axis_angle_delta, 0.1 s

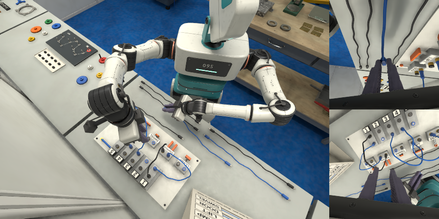R 544 -205 1207, -9 20 -98, -90 -44 0, 28. L 273 -175 946, -28 -65 -71, 96 -23 -16, 14. Base. Camera 737 -93 1767, -48 -9 -87, -19 98 0

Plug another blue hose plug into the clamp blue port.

right position: 0.0 0.0 0.0
left position: 0.2 1.7 3.1; rotation: 0.44 0.40 0.81 9.3; gripper: 0.0
base: 0.0 0.0 0.0
